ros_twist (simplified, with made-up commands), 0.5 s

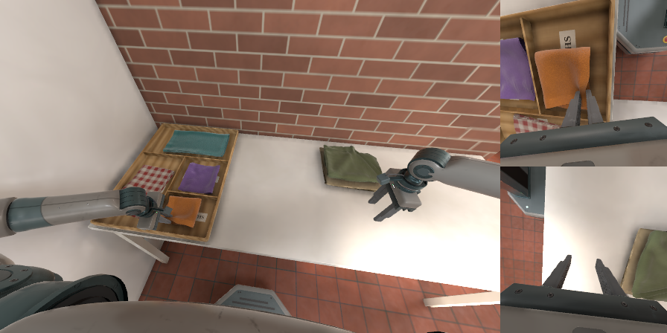R 497 -408 961, 0 0 -100, 100 0 0, 60. L 403 404 839, 21 2 -98, -97 -10 -21, 13. Base. Head 8 50. Camera 131 11 1577, 63 9 -77, 14 -99 0

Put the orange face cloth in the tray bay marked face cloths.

right_twist: {linear: {x: 0.000, y: 0.000, z: 0.000}, angular: {x: 0.00, y: 0.00, z: 0.00}}
right_gripper: {position: 0.060}
left_twist: {linear: {x: -0.029, y: -0.003, z: 0.007}, angular: {x: 0.01, y: 0.06, z: 0.00}}
left_gripper: {position: 0.038}
cmd_vel: {linear: {x: 0.000, y: 0.000}, angular: {z: 0.000}}
head: {pan: 0.00, tilt: 0.00}
